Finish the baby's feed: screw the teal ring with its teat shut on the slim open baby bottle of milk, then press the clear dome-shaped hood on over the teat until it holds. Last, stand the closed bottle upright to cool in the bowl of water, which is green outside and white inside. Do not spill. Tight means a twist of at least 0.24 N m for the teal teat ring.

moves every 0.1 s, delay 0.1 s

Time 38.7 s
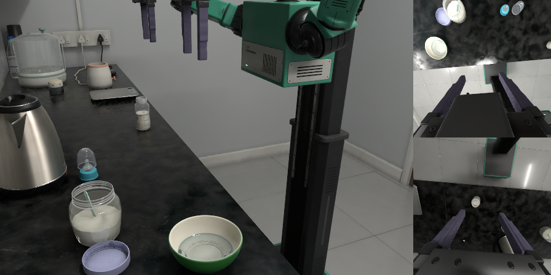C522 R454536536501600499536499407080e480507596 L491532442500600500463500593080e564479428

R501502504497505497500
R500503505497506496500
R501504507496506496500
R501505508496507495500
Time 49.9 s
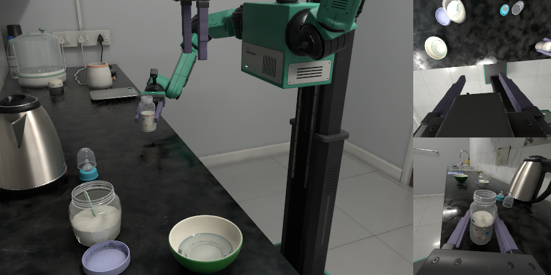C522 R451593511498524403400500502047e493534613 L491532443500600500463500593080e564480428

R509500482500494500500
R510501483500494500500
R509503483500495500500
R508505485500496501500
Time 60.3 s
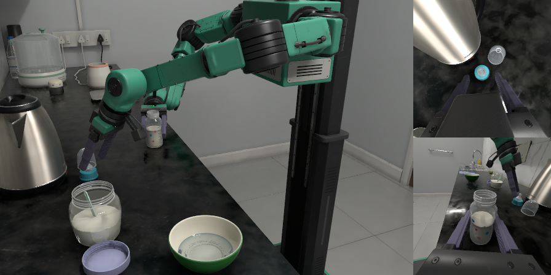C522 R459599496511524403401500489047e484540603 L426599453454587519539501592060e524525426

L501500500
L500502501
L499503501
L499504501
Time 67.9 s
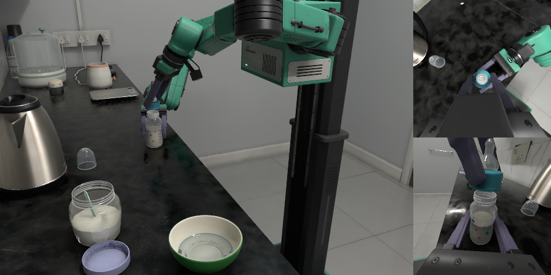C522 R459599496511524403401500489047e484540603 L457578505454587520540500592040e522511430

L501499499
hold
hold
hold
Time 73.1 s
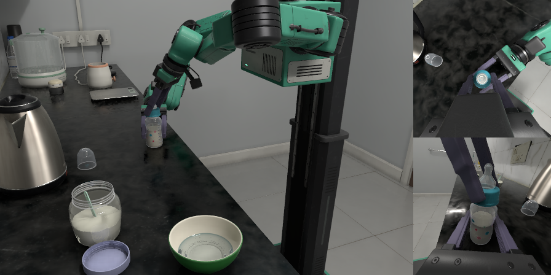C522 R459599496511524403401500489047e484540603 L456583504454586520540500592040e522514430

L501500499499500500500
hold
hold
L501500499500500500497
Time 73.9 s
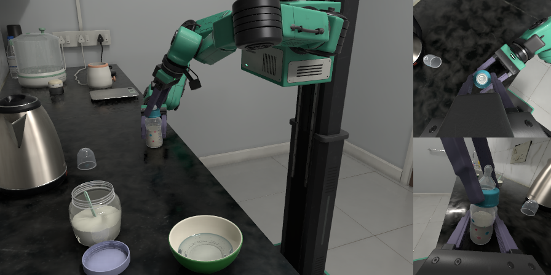C522 R459599496511524403401500489047e484540603 L456583504455587522544500590040e522514429

L501501500500513500500
L502501500500515501500
L502500500499516501500
L502500500499516500500
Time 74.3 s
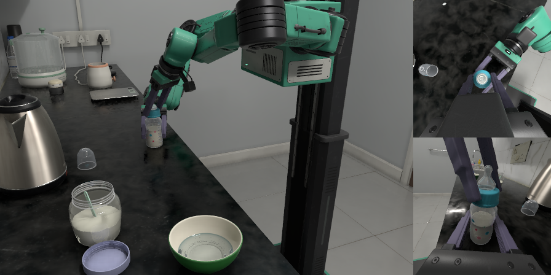C522 R459599496511524404401500489047e484540603 L457584504460586531560500580041e524514427

L501500500499516500500
L501500500500516500500
L502500500500516501500
L502500500499516501497
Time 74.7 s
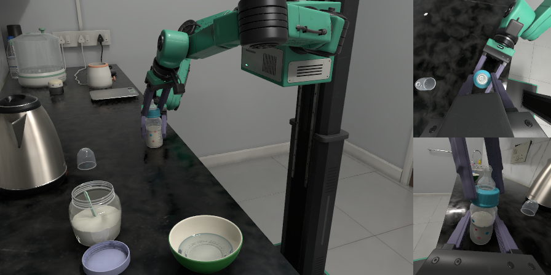C522 R459599496511524403401501489047e484540603 L457584505469587539578499563040e524514427

L501500500499515501500
L501500500500515501500
L501501500500516501500
L501500500499516501500
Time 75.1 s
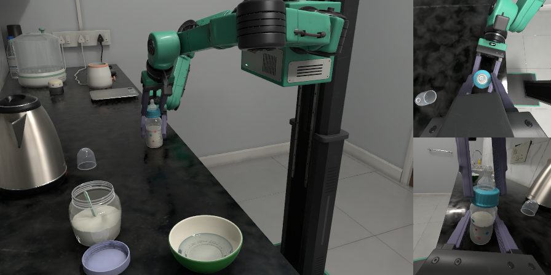C522 R459599496511524403401500489047e484540603 L457584505479586546590500543040e523516427

L502500500499516501500
L502500500500516501500
L502500500500516501500
L501500500499515501500
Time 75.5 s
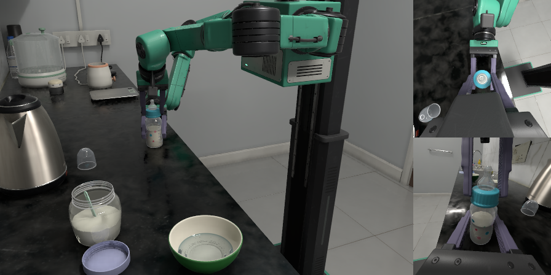C522 R459599496511524403401500489047e484540603 L458584505490586549598500520040e521519429

L501500500499514501500
L501500500500512501497
L502500500500509501500
L502500500500507501497
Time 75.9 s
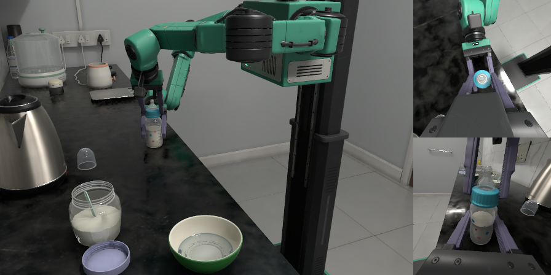C522 R458599496511524403401500489047e484540603 L458584505501586550600500499040e518522432

L501500500500504500497
hold
L501500500500500501497
L501500499500500501497
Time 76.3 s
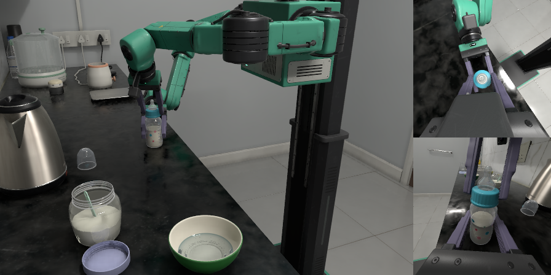C522 R458599496511523403401500489047e484540603 L458584505504586550600500492040e517522434

hold
hold
L501500500500499500518
hold
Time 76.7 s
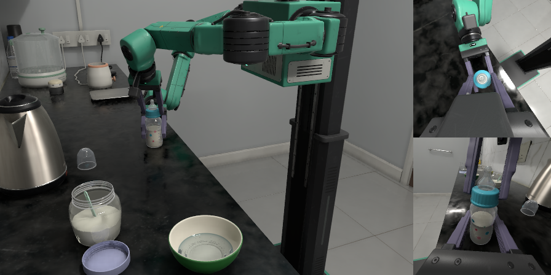C522 R458599496511524403401500489047e484540603 L458584505504586550600500492040e517522434

L501500500500500501500
hold
hold
L501499499498498500500
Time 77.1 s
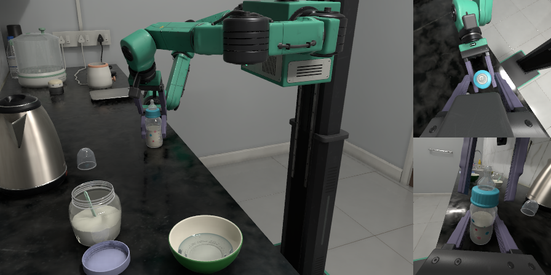C522 R458599496511524403401500489047e484540603 L458584505504586550600500492058e517522434

L501500499496495500500
L501500500494491500500
L500500500491488501500
L500501499490487500500
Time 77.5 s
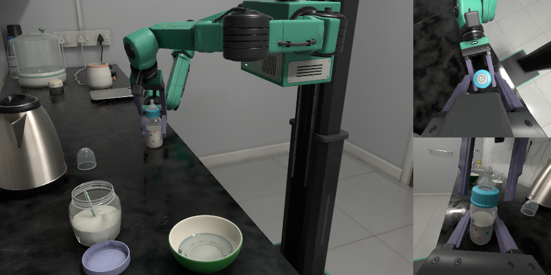C522 R458599496511524403401500489047e484540603 L457584505500589546600500500058e517520434

L500500499489486499500
L500500499489485498500e494484512
L501500499489485498500
L502500498489485498500
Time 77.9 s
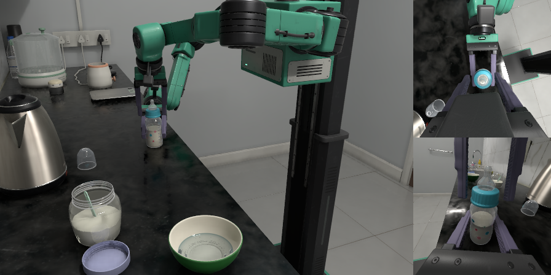C522 R459599496511524403401500489047e484539603 L457585505494595530598500521058e516514437

L502500498489485497500
L502500499490486496500
L503500499491486495500
L503500498491487495500
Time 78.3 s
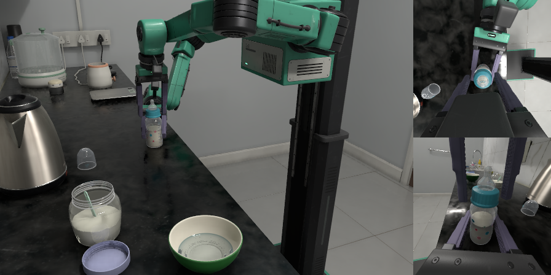C522 R459599496511524403401500489047e484539603 L457585504494599513591500542058e512510444

L503499498491487495500
L503499499494484496500e496495517
L502499499497480498500
L502499499499474500500
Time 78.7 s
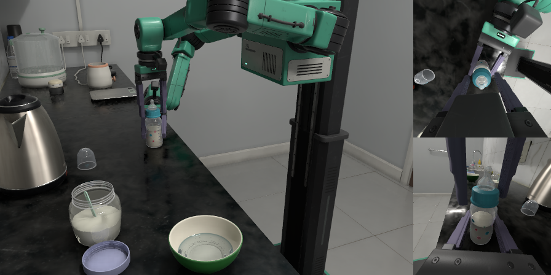C522 R458599496511523403401500489047e484539603 L458585504500600501580500561058e510508452

L502499499500469501500
L501499499500464500500e501495503
L501499499501459500500
L501499500500457500500
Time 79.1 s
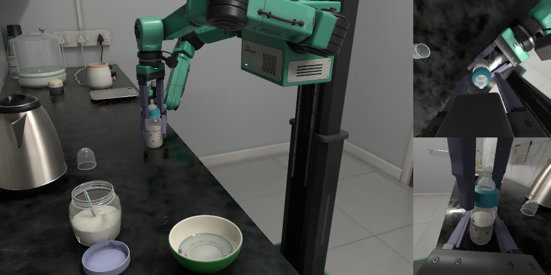C522 R458599496511524403401500489047e484540603 L458585504500600500545500589058e510506453

L501499500500456500500e501494506
L501499500500456500500
L502499499500456500500
L502498499500456501500e501492504
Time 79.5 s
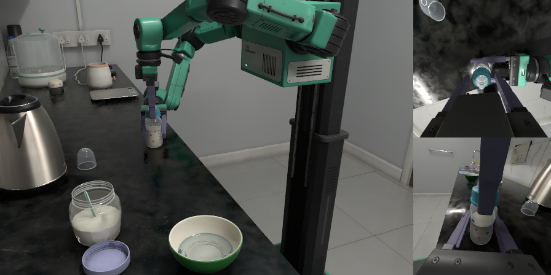C522 R459599496511524403401500489047e484540603 L458585504500600500481500598058e510504455

L502499499500456501500
L501499499500457500500
L501499500501457500500e501494508
L501499500500458500500
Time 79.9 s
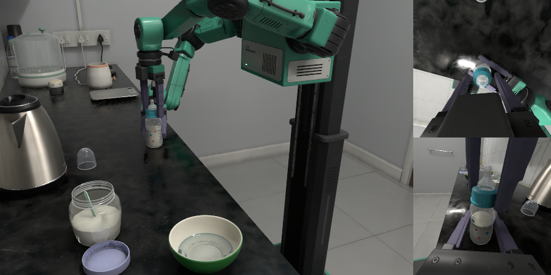C522 R459599496511524403401500489047e484540603 L458585504500600499425500566058e511501457

L501499500500462500500
L501499500500468500500
L502499499500475500500
L501499499500485501500e501496504
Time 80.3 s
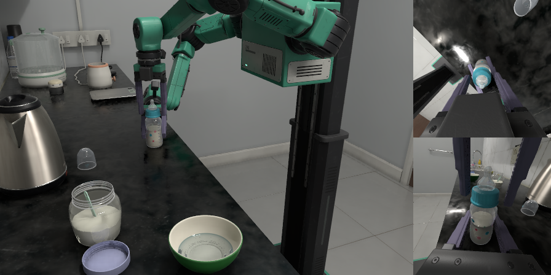C522 R458599496511524403401500489047e484540603 L458585504501600500401501515058e512498460

L501499500500494501500
hold
hold
hold
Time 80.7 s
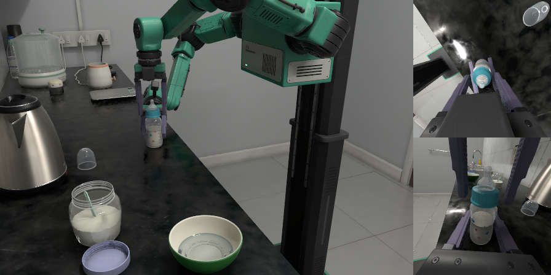C522 R458599496511524403401500489047e484540603 L458585504500600500400500501058e512497461

hold
hold
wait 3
L502500498500500500496
hold
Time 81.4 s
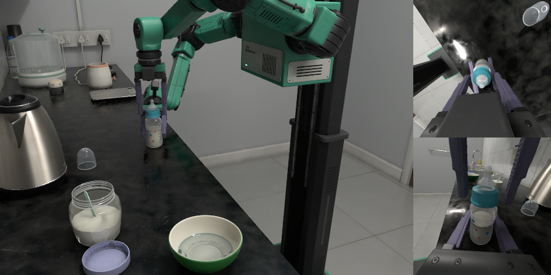C522 R458599496511524403401500489047e484540603 L458585504500600500400500501058e512497461

hold
L502499499500500500496
hold
L501499499500500500496
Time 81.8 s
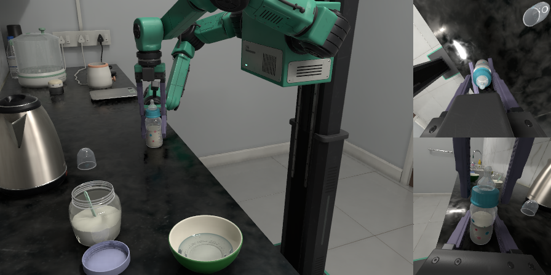C522 R458599496511524403401500489047e484540603 L458585503500600500400500501050e512497461

hold
L502499500500500500496
hold
L502499500500500500496
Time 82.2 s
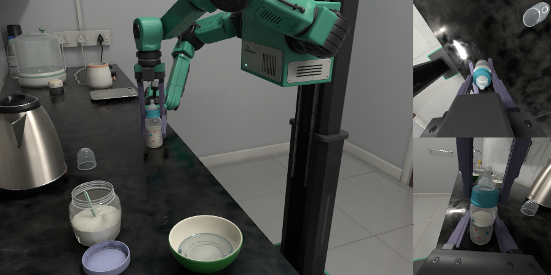C522 R459599496511524403401500489047e484540603 L458585503500600499400500501044e512497461

L502500499501500500496
L502500499501500500496
L502500499500500500500
L502500500500500500496
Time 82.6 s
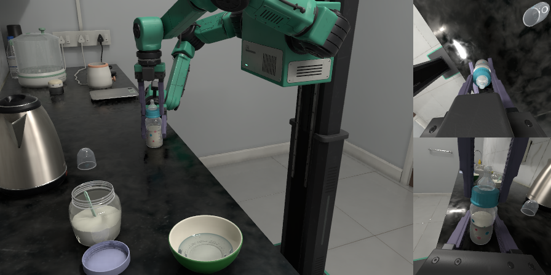C522 R459599496511524404401500489047e484540603 L458585503500600500400500501041e512497460

hold
hold
L501500499500503500500
L501500499500508500500
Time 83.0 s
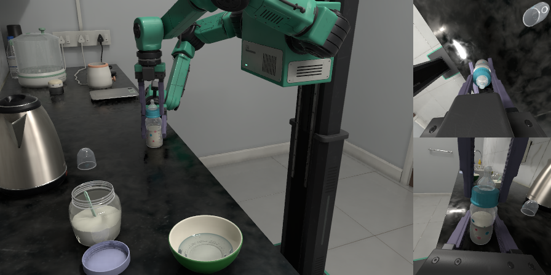C522 R459599496511524403401500489047e484540603 L458585503500600500400500501040e512497460

L502501499500515500500
L502500499500522500500
L501500499500526500500
L501500499500527500500
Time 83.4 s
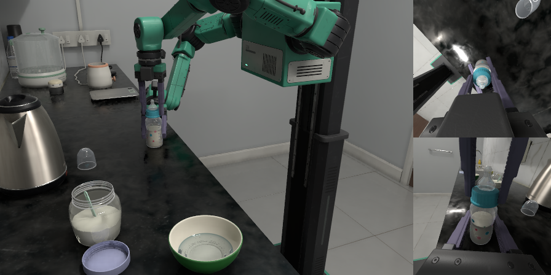C522 R459599496511524403401500489047e484540603 L458585503500600500402500522040e512498459

L502500499500527500500
L502500499500527500500
L502500499500526500500
L502500499500526500500
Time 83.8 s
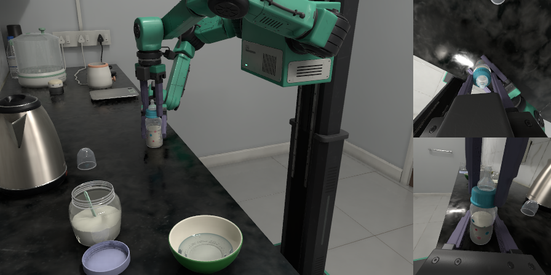C522 R459599496511524403401500489047e484540603 L458585503500600500419500558040e511501456

L502500499500527500500
L502500500500527500500
L501500499500526499500
L501500499500526499500
